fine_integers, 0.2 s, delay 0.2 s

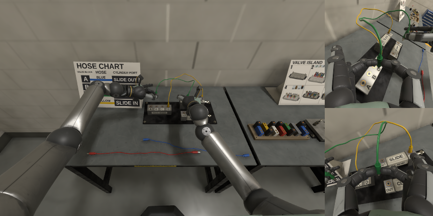R 687 -155 173, 88 1 -48, -13 -95 -27, 6, tips 0 -14 129, 23 78 145, 0 10 131, -23 78 145. L 724 19 169, 30 -85 -43, -88 -42 22, 6, tips 0 14 130, 23 -88 140, 0 -10 131, -23 -78 145. Base. Camera 134 -2 720, 66 -2 -75, -3 -100 0
68674,-15542,17338,-25342,3858,-15030,643,0,-1384,12908,2303,7775,14475,0,1029,13125,-2303,7789,14515,72404,1891,16866,19164,-10309,10215,629,0,1370,12957,2303,-8847,14041,0,-1029,13095,-2303,-7766,14521,0,0,0

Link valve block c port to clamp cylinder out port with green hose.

68372,-15296,15685,-24457,6045,-16023,0,0,-669,12470,2303,7740,14490,0,-271,12325,-2303,7827,14492,72520,353,15206,18680,-10559,11020,0,0,574,12452,2303,-8828,14019,0,171,12391,-2303,-7721,14517,3,-1,0
